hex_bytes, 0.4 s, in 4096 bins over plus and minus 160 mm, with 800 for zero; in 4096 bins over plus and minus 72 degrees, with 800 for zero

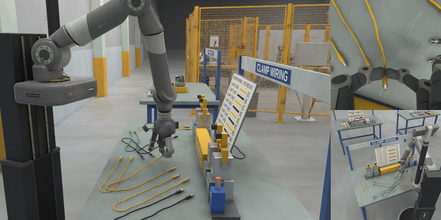R -2 503 1284, 0 100 0, -37 0 93, 0, tips 0 -15 157, 30 110 169, 0 8 159, -30 110 169. Base. Camera 1409, 0 22 97, 100 0 0

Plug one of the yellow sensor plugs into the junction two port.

560BBC6F17F57FF910FFF8008217FC8007DC8228007DF7FA8007CE825800800800
